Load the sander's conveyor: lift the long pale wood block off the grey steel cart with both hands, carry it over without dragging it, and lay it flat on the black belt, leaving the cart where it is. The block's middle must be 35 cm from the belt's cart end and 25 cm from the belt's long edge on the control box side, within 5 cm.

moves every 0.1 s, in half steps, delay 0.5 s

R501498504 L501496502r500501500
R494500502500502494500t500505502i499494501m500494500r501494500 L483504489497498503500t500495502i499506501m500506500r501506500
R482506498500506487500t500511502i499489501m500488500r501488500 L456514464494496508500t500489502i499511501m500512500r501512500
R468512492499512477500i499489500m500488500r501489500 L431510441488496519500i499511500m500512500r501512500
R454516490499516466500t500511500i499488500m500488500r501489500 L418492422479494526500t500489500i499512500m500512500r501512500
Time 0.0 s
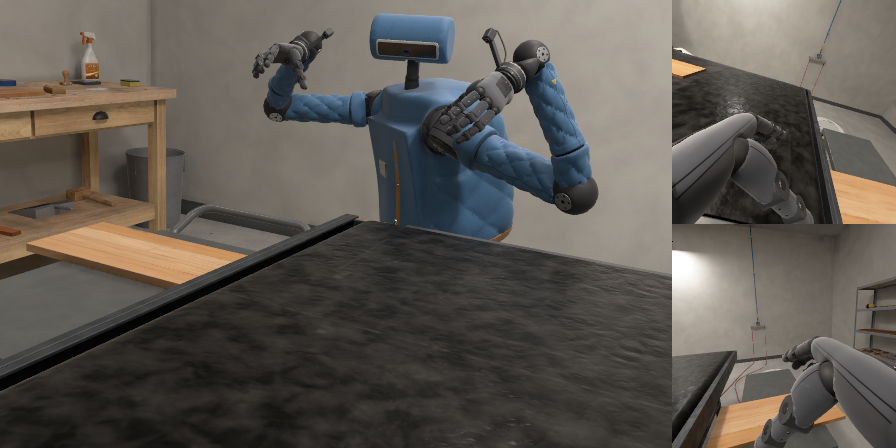C515 R473529709512565425419463454096t517487622i529606624m506607625r482607621e463559810 L561538598424565512509492599096t517513622i529394624m506393625r482393621e636575620

R446520491499518460500t500510500i499489500m500488500r501488500 L409478419471494531500t500490500i499511500m500512500r501512500
R441520488497520459500t500510499i499494500m500495500r500495500 L400474424460496533500t500490499i499506500m500505500r500505500e476500479
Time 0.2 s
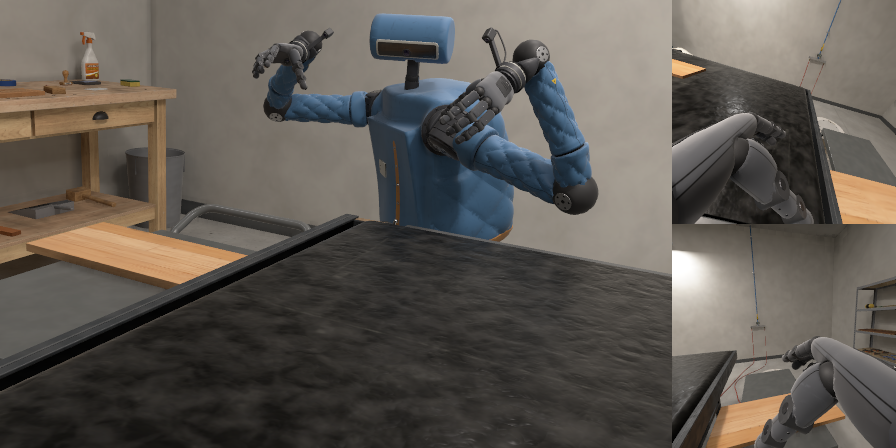C515 R473530709513565425418464455096t517488622i529604624m506605625r482605621e463560810 L560538597424564511508493599096t517512622i529396624m506395625r482395621e635575620

R439522487496524457500t500504500i500496500m500495500r500495500 L394470443451502529500t500496500i500504500m500505500r500504500e473496476
R439522489495526455500t500504500 L390468468445508525500t500496500e466494469
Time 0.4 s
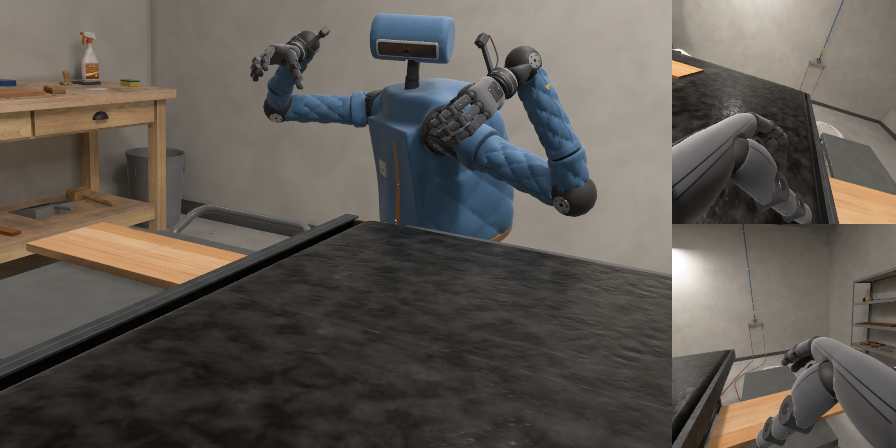C515 R469531708515564424414471459082t517497624i528595625m506596625r483596621e463561809 L552540590420559507507498600082t517503624i528405625m506404625r483404621e634577620

R442520490495524460500t500505500i500495500 L392466501440514523500t500495500i500505500e462492469
R446520491496524463500t500502500i500499500 L398468529439520519500t500498500i500501500
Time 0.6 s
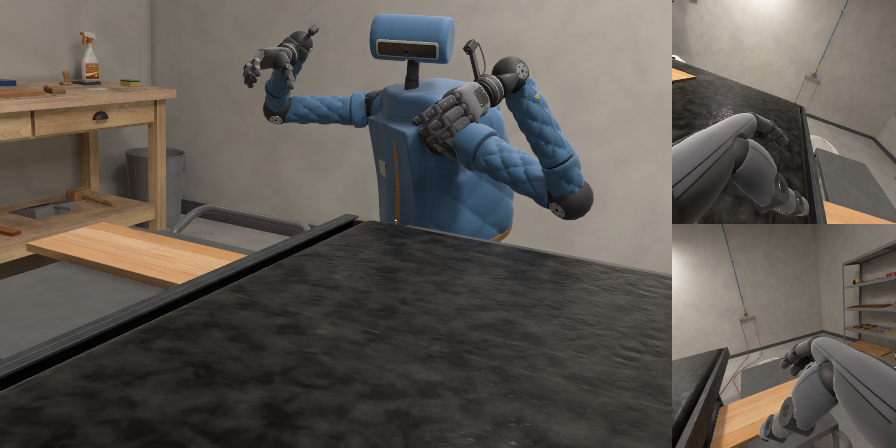C515 R463533706520561423408485465068t517503624i527587625m506589625r484589621e463562808 L541538580414551500505509599068t517497624i527413625m506411625r484412621e631578617

R451516492497522465500 L404470554439526514500
R455516492495520468500 L413474572440530510500
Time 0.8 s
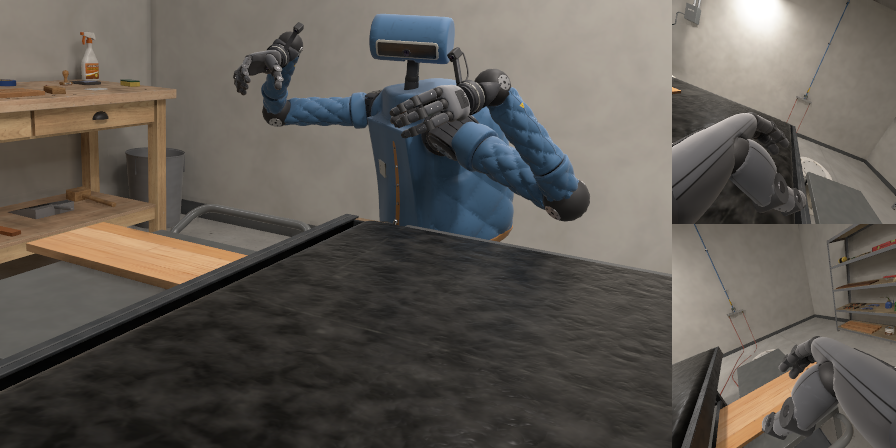C515 R456536704523556420404501473061t517508624i527585625m506586625r484586621e463564806 L529535573409541493504527596061t517492623i527415625m506414625r484414621e629577615

R459514493497520472500i500501500 L422480586443532507500i500499500
R462512494497520473500 L432486597444534504500
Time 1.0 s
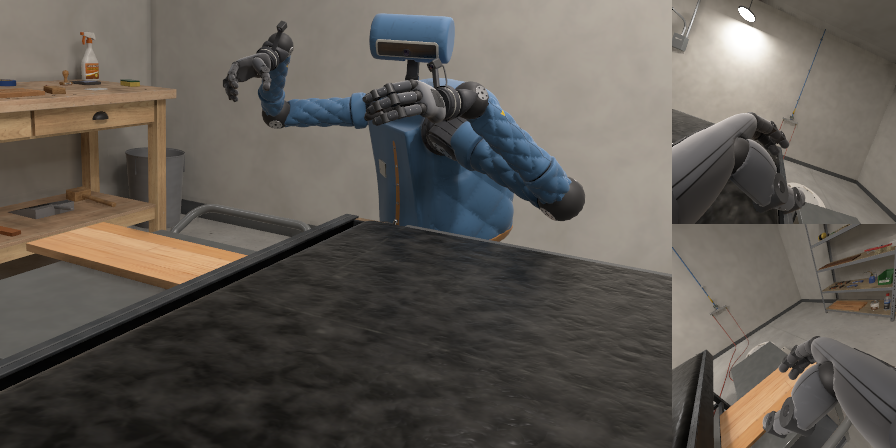C515 R449538703524551417403516482057t517510624i527583625m506584625r484584621e462565804 L517531572406531490506548588057t517490624i527417625m506416625r484416621e625576611

R465510495496518476500 L442496602444534502500
R465512497496518476500 L448504609445536500500
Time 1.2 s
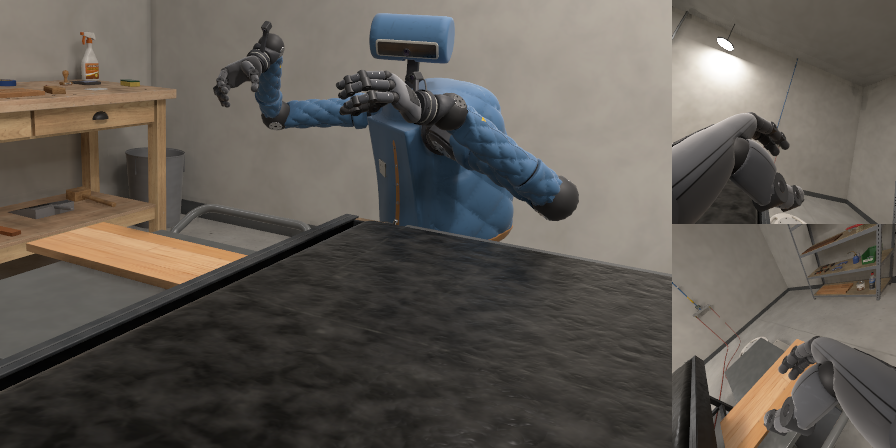C515 R444540701524547415405529490056t517511624i527582625m506584625r484584621e462565802 L506528577403524493511567574056t517489624i527418625m506416625r484416621e620576608

R467512496497518478500 L455512610446538497500
R469510496497518478500 L465520609446538497500
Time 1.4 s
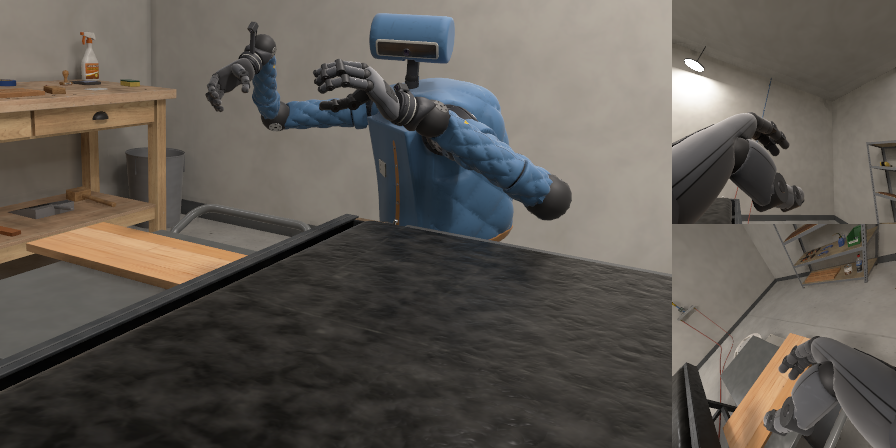C515 R439542700522543412408540496056t517511624i527583625m506584625r484584621e462566800 L497526586402521499517581556056t517489624i527417625m506416625r484416621e615574605

R472510497495516480500 L476530608447538495500
R472510497495516480500 L483538605447538493500
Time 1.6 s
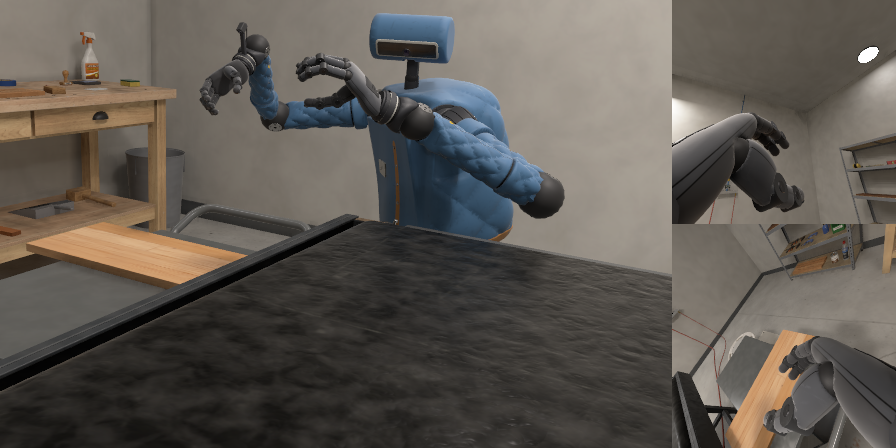C515 R434544699520540410413549502057t517510624i527583625m506584625r484584621e462565798 L490526598403521507523591534057t517490624i527417625m506416625r484416621e611573603

R470510500497516480500 L489546599448538490500
R472508499498516482500 L497550590447538488500
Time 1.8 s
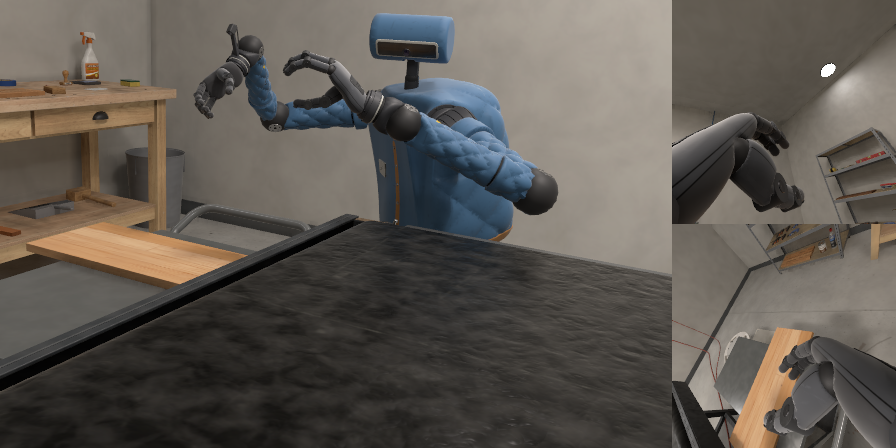C515 R430545698517537409418557507057t517510624i527583625m506584625r484584621e462565796 L484528610405525516527596511057t517490624i527417625m506416625r484416621e607569600

R473508496496516482500 L503556582447538487500
R474508498496518482500 L508560571448538484500
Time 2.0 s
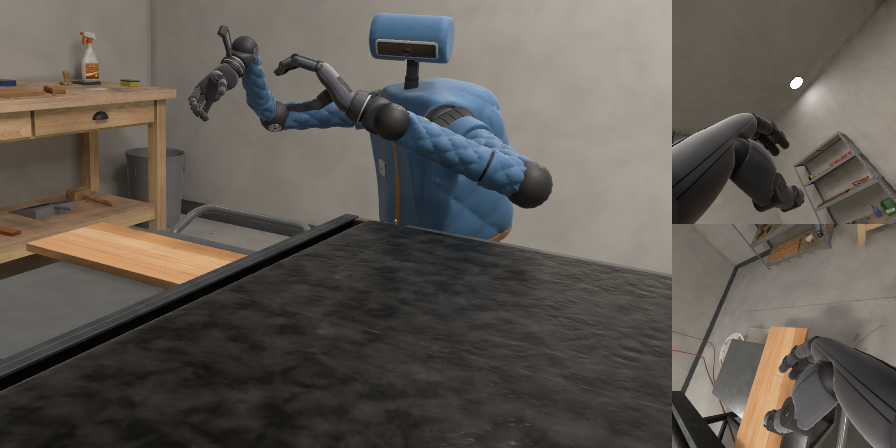C515 R427547698514534407423563511057t517510624i527583625m506584625r484584621e462565794 L481532622408531524528595487057t517490624i527417625m506416625r484416621e603565598

R475508500496518482500 L513564561448536484500
R474508498498516482500 L517564551446534485500e459428503
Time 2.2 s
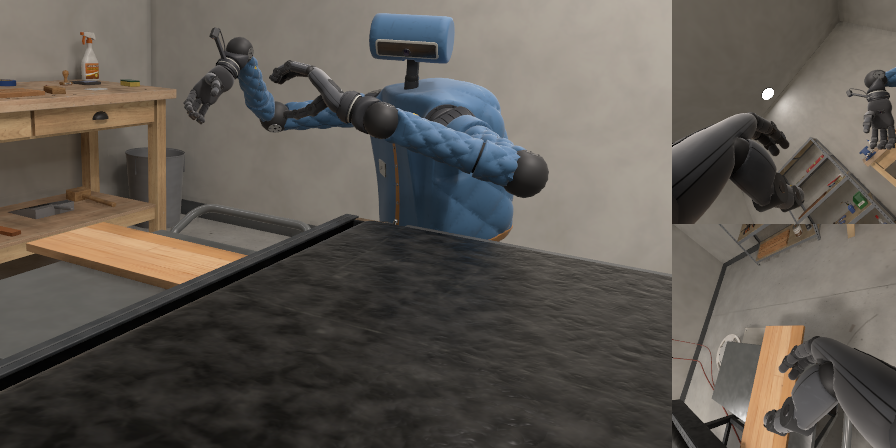C515 R423548697511532406430569515057t517510624i527583625m506584625r484584621e462565793 L480538633413539530528589465057t517490624i527417625m506416625r484416621e600559597

R474508498498516482500 L522566539445534483500e458422508
R477508500497516484500 L522564526447532482500e453428512
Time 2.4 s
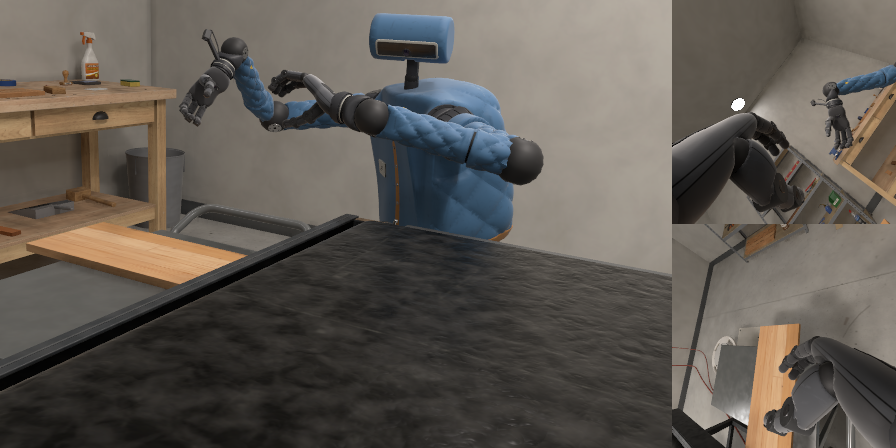C515 R420549696508530405436574518057t517510624i527583625m506584625r484584621e462565791 L480545642420550533526578443057t517490624i527417625m506416625r484416621e596552596

R477508501497516484500 L524562515447530480500
R477510501499516484500 L525558506444530479500
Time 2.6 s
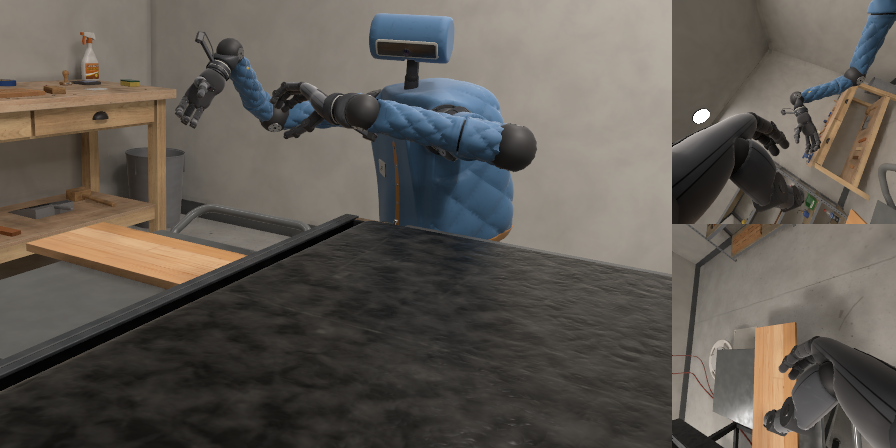C515 R416550696503528404443579521057t517510624i527583625m506584625r484584621e462564789 L481553649428561532521564426057t517490624i527417625m506416625r484416621e592546595

R477508500497516484500 L523550494444528479500
R477508500497518484500 L522544484445526481500
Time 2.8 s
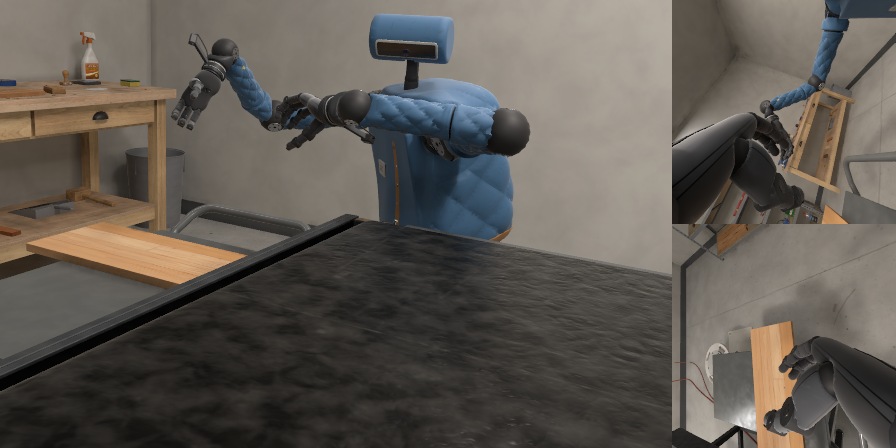C515 R413552695500528404450583524057t517510624i527583625m506584625r484584621e462563787 L483561653436572527514545412057t517490624i527417625m506416625r484416621e588538596

R477508501499518484500 L521536476443524481500
R479508501499518484500 L521528468440524480500
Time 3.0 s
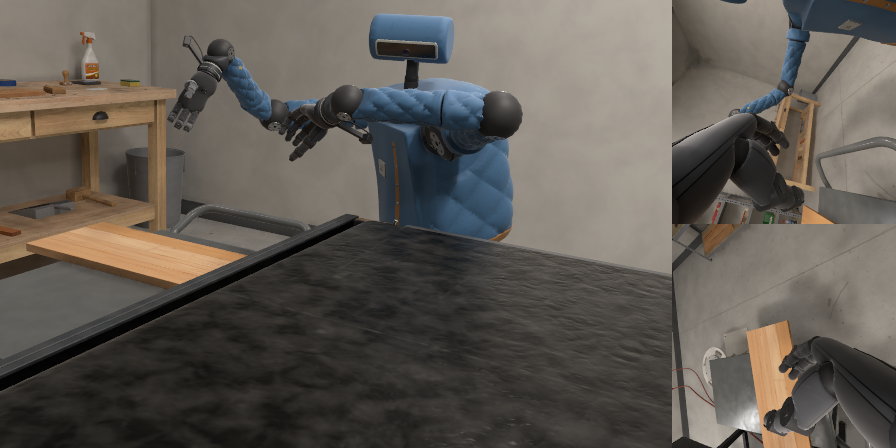C515 R410553695496527404457586526057t517510624i527583625m506584625r484584621e462563786 L486569654444581518505526403057t517490624i527417625m506416625r484416621e583530598

R479510501496518482500 L517516463440522480500e446434552
R479510501496518482500 L511506458441520482500e448452545
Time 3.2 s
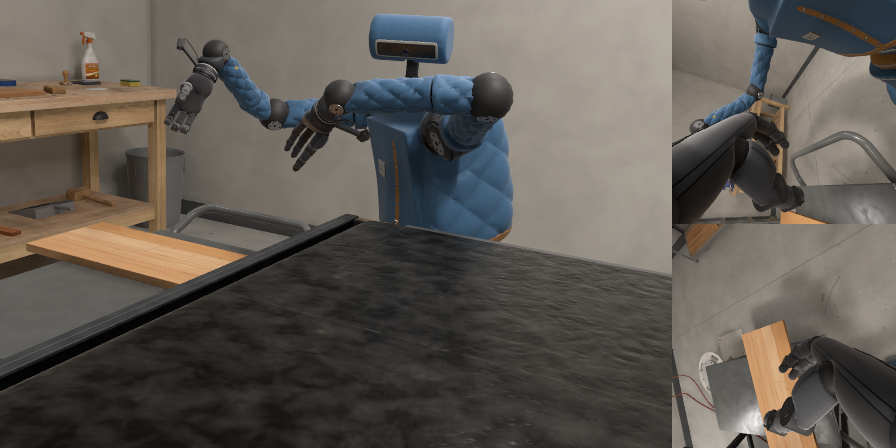C515 R407554695491526404464589528057t517510624i527583625m506584625r484584621e462562784 L489575653452588506495504400057t517490624i527417625m506416625r484416621e578522601

R479508501497518484500 L506496456441518482500e448472535
R480508503499520484500 L503486454439518483500e448484528
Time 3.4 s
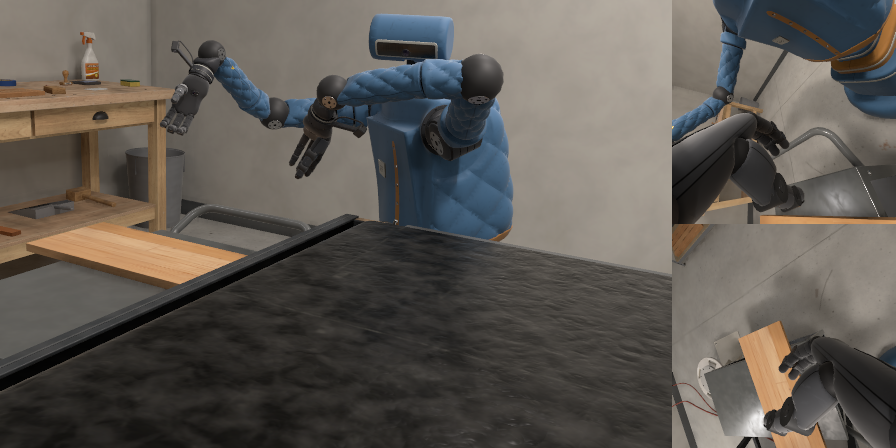C515 R404555695487526405472591529057t517510624i527583625m506584625r484584621e462561782 L491580649459591491485483402057t517490624i527417625m506416625r484416621e574514605

R480510503499520484500 L500474456438516485500e449492524
R480508503499520484500 L497462459439514487500e450498521
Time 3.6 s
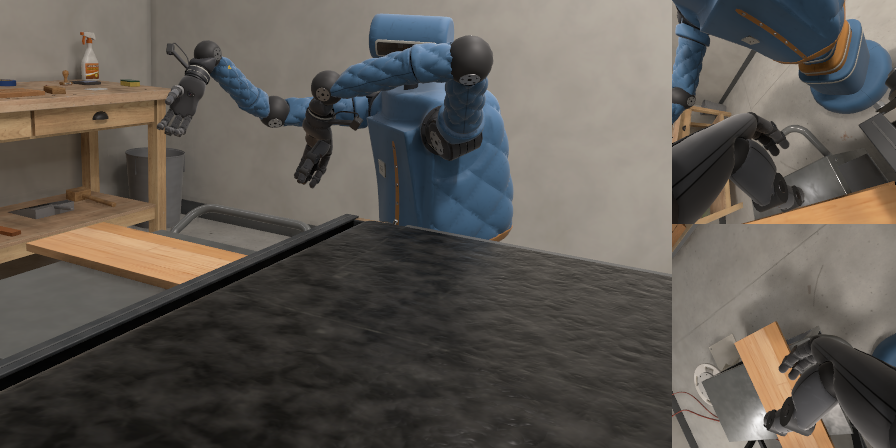C515 R401557695482526405480593530057t517510624i527583625m506584625r484584621e463560780 L493582644464589473475463410057t517490624i527417625m506416625r484416621e569506611

R482510504499520484500 L493458467446510491500e453502518
R487508505497518486500 L492458475453508493500e458504514
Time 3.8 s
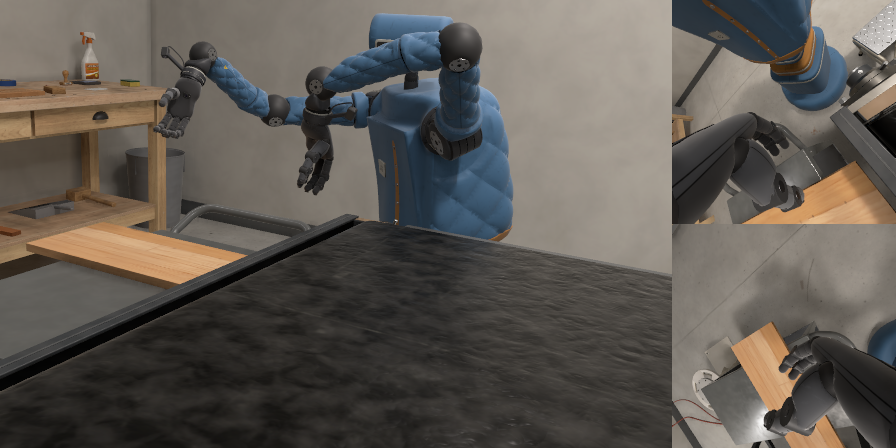C515 R399558695477526406488595530057t517510624i527583625m506584625r484584621e463558778 L494582638467584456466446423057t517490624i527417625m506416625r484416621e564503615

R491504503499514490500 L492464484462506494500e463508510
R495504504499510492500 L495470491472504497500e470510506
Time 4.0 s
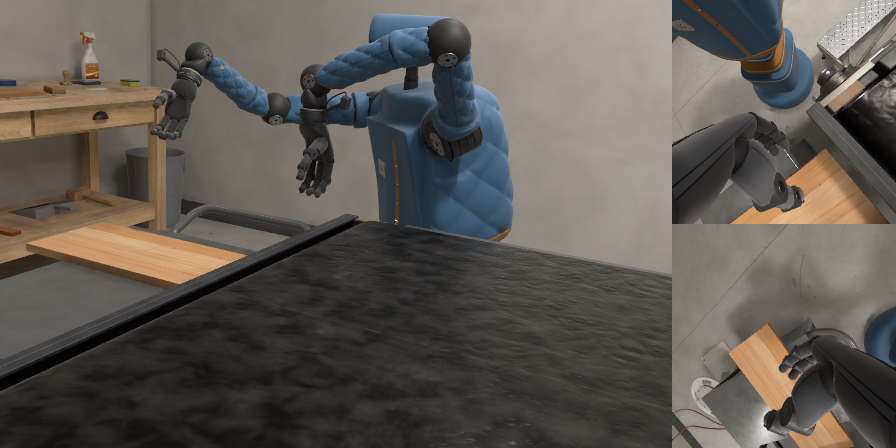C515 R396559695472528408497595530057t517510624i527583625m506584625r484584621e463556776 L494579632468573440457432440057t517490624i527417625m506416625r484416621e559502617

R497502503501506496500 L496480495483502500500e480508503
R501496504499504498500 Le488504502
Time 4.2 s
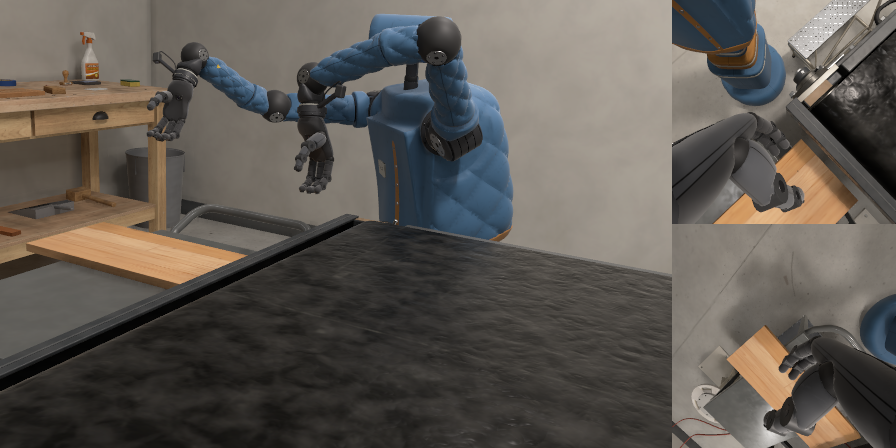C515 R393561695467529410506595529057t517510624i527583625m506584625r484584621e464554773 L493574628468560427452423458057t517490624i527417625m506416625r484416621e555501619

hold
hold
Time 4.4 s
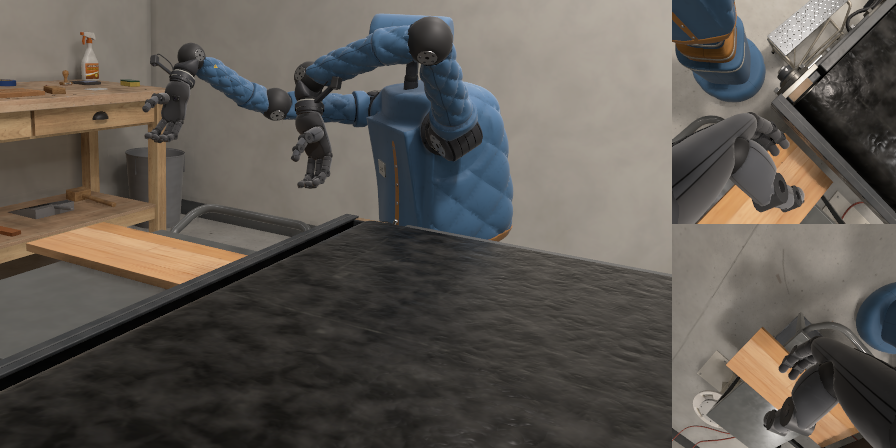C515 R392562695463530412511595528057t517510624i527583625m506584625r484584621e465553771 L492570625467549419449419471057t517490624i527417625m506416625r484416621e551502620

hold
hold
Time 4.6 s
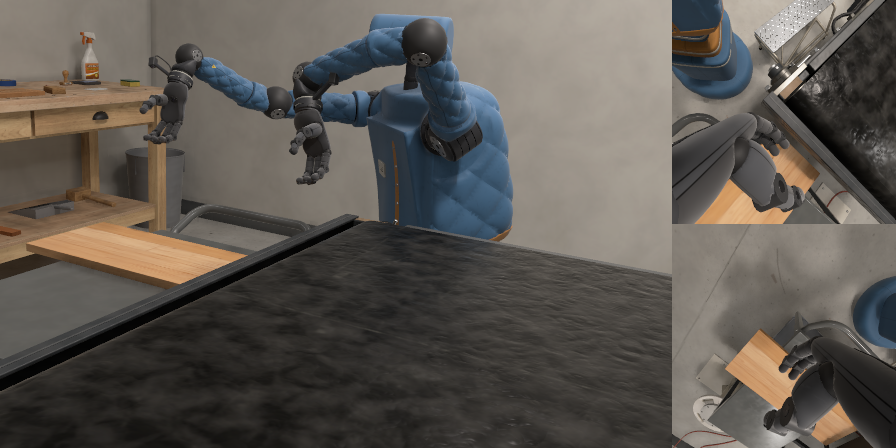C515 R391562695462531413514595528057t517510624i527583625m506584625r484584621e465552770 L491568624467544416449417477057t517490624i527417625m506416625r484416621e550503620

L503496503
R508496504
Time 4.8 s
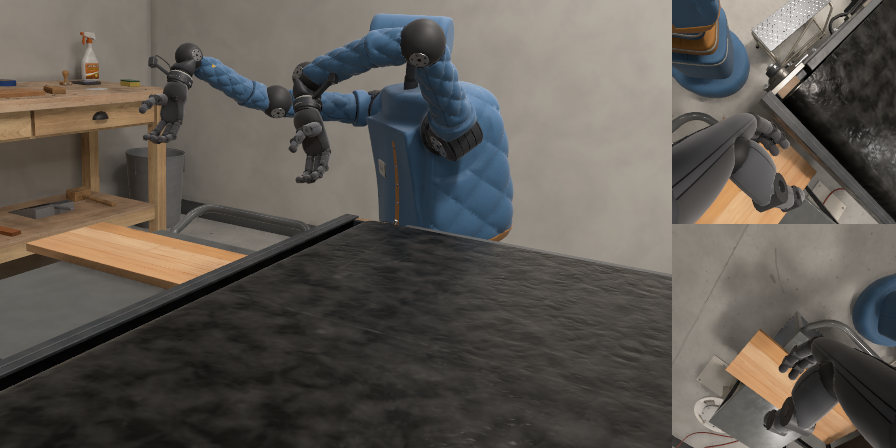C515 R391562695461531413515595527057t517510624i527583625m506584625r484584621e465552771 L491568624467543416449417477057t517490624i527417625m506416625r484416621e549503620

R508494504 L503494503
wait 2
L503498501
hold
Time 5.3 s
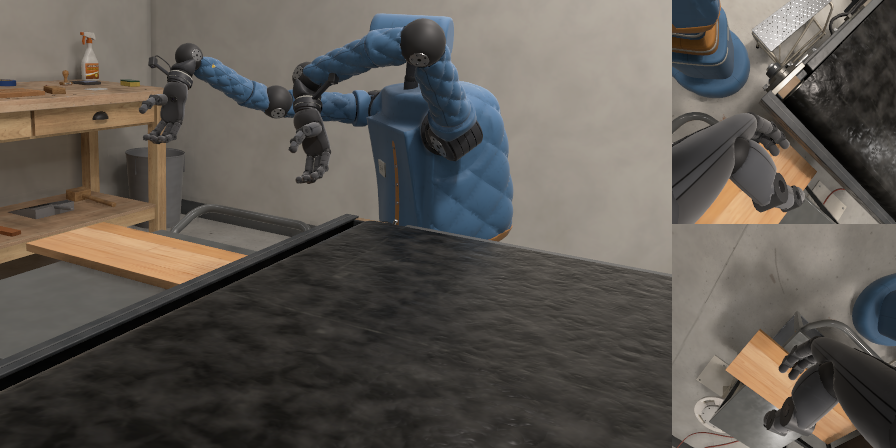C515 R391562695461531413515595527057t517510624i527583625m506584625r484584621e465552771 L491568625467543416449417477057t517490624i527417625m506416625r484416621e550503620

R503504503 L501504502
R501516502e492518501 L501514502499502498500e493498517
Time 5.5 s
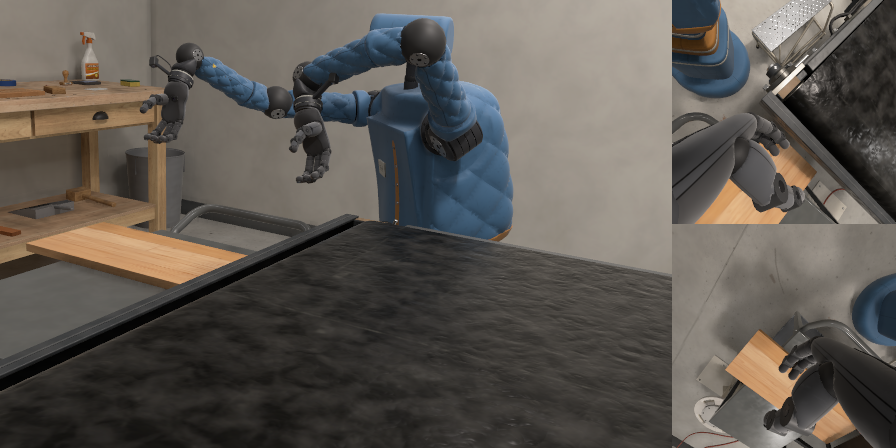C515 R391562696461531413515595528057t517510624i527583625m506584625r484584621e465552771 L491567625467543416449417477057t517490624i527417625m506416625r484416621e550502620

R501532502e484534508 L500528500e492506520
R499542504e479544513 L498538501e488524508
R501546502e480548515 L498544501e484532503
